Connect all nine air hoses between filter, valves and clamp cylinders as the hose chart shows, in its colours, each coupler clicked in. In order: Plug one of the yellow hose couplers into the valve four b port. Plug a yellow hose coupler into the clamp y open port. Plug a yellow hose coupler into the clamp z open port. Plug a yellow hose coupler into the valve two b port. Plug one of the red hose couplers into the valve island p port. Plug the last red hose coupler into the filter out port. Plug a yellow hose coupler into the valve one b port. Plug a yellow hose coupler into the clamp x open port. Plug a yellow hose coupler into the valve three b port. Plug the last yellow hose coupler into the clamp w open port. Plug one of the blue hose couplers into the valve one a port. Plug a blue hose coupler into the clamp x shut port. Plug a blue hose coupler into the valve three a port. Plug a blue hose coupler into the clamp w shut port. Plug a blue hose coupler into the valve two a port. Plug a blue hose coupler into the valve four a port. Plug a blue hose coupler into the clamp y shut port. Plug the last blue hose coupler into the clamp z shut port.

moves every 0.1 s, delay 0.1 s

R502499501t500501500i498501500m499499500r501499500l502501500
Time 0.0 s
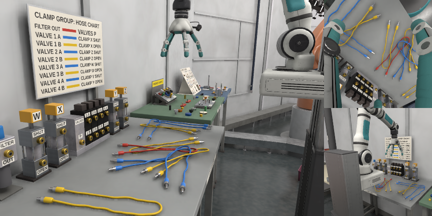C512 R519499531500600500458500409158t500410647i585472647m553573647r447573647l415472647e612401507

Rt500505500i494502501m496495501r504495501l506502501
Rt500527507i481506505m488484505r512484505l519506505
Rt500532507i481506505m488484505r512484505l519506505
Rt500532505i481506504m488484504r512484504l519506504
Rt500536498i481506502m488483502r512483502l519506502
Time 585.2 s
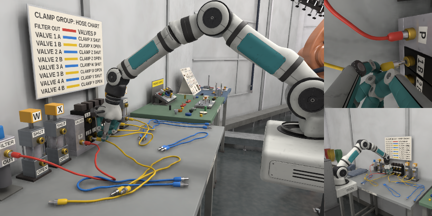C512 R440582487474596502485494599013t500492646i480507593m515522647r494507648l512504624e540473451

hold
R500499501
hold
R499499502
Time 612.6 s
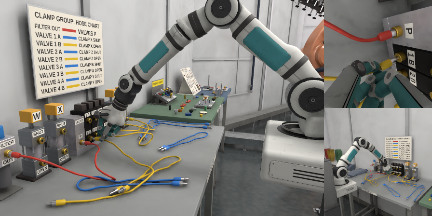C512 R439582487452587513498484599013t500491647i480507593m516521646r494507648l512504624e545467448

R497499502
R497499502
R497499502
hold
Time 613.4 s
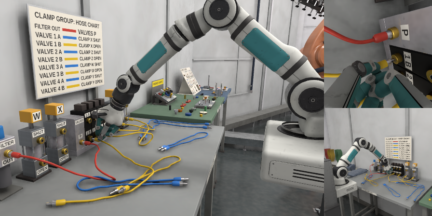C512 R437582488452587513498484599011t500493646i480507593m516521646r494505647l512504624e544468449

hold
hold
hold
Rt500491501m501502500r496507501
hold
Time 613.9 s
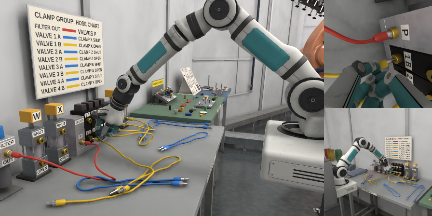C512 R437582488452587513498484599011t500493645i480507593m516521646r495505647l512504624e544468449

Rt500494500r496507501
Rt500500498r498504499
hold
Rt500500499
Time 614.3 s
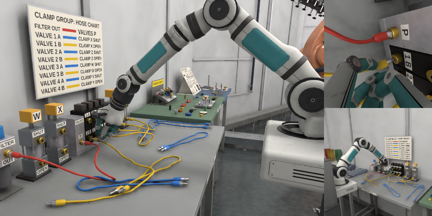C512 R437582488452587513498484599022t500487645i480507593m517523646r491512647l512504624e544468449

hold
Rt500499501
Rt500498502
Rt500498502
hold
Rt500499501
hold
R502499500
R503501500
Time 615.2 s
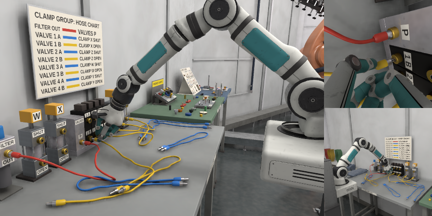C512 R437582488452587513498484599024t500484647i480507593m517523646r491513646l512504624e544468449

R504502499
R504503499500502501500
R503503500500504501500
R502504500500505500500
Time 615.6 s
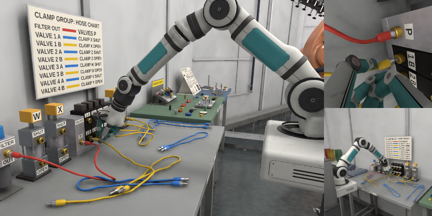C512 R438583488452586514500484599024t500484647i480507593m517523646r491513646l512504624e544467448

R501504500500504500500
hold
hold
hold
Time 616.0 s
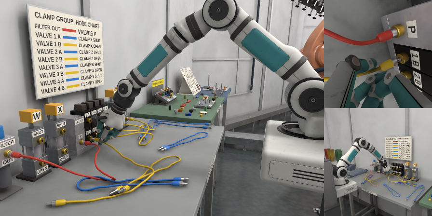C512 R438585488452586516504484599024t500484647i480507593m517523646r491513646l512504624e543468448

Rt500508500r505493499
hold
Rr505493499
hold
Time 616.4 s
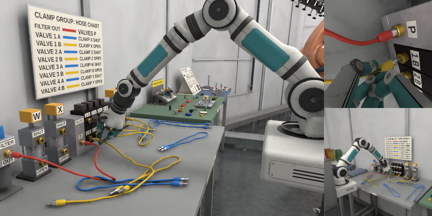C512 R438585487452586516504484599017t500489648i480507593m517523646r494508647l512504624e543468448

hold
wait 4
R501498501
R501497501
R500496501
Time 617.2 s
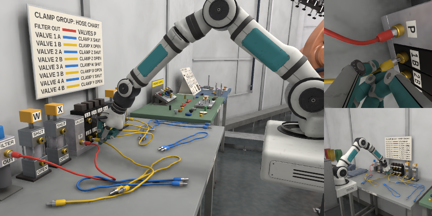C512 R438584488452586516504484599017t500489648i480507593m517523646r494507647l512504624e543468448

R500496501
R499497501
R498498501
R497499502
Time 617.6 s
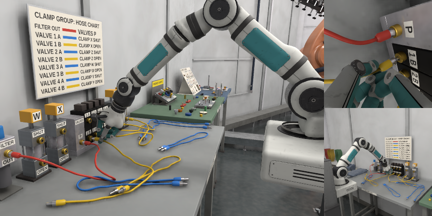C512 R438584488453587516504484599017t500489648i480507593m517523646r494507647l512504624e543468448

R496498502
R496498502
R497498502
hold
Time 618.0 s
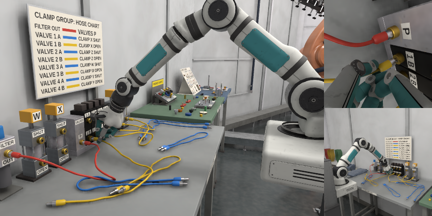C512 R436584488453587516504484599017t500488649i480507593m517523646r493506647l512504624e543469448

hold
R498498501
R497498502
R497498503
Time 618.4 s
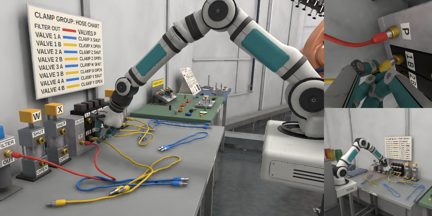C512 R436583488453587516504484599017t500488649i480507593m517523646r492506647l512504624e542469448

R496497503t500508496
R496497503t500511493
R496497503t500515491r507499498
R495497503500501501500t500518488r510499496
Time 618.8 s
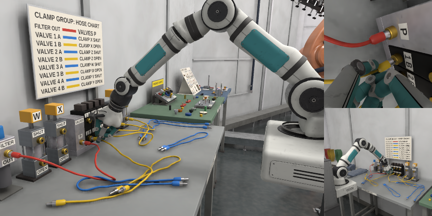C512 R436583488453587516504484599017t500489648i480507593m517523646r492506647l512504624e542469448

R495497503t500519487r513497494
Rt500520487r516495492
Rt500521486r517493491
Rr517493491
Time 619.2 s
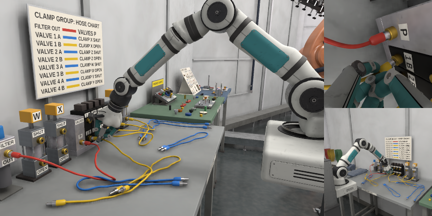C512 R435584488453587516505485599015t500493646i480507593m517523646r494509647l512504624e542470449

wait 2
R497496503
R498496503
R500496503
R501497502
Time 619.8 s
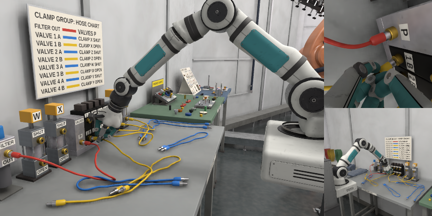C512 R436584488453587516505485599014t500493646i480507593m517523646r494509647l512504624e542469448

hold
hold
Rt500490505r497503500
Rt500485503r494506501
Rt500485503
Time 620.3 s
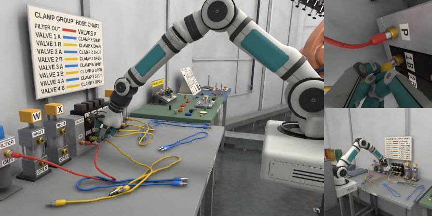C512 R436584488453587516505485599017t500491648i480507593m517523646r493510647l512504624e542469448

Rt500485502r496505500
Rt500499498r500500499
Rt500508496
Rt500511495
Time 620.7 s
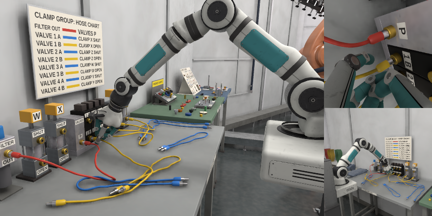C512 R435583489452586516505484599030t500478649i480507593m517523646r489515647l512504624e542469448

Rt500507498r501499500
Rt500501500
hold
hold
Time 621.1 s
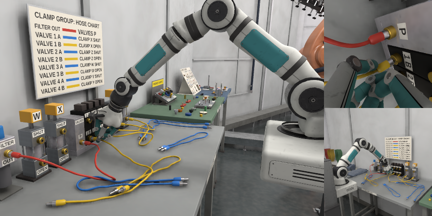C512 R435583489452586516505484599023t500486646i480507593m517523646r490514647l512504624e542469448

hold
hold
R502499500500499500500
R504498500
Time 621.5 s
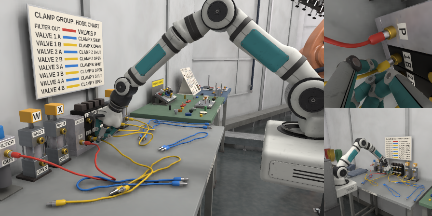C512 R435583488452586516505484599024t500485646i480507593m517523646r491513647l512504624e542469448

R505498500500499499500
R504498500
R504498500499499499500
R504498500
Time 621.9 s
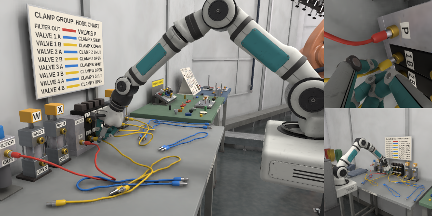C512 R437583488453587515503484599024t500485646i480507593m517523646r491513647l512504624e543468448

hold
Rt500501500
hold
hold
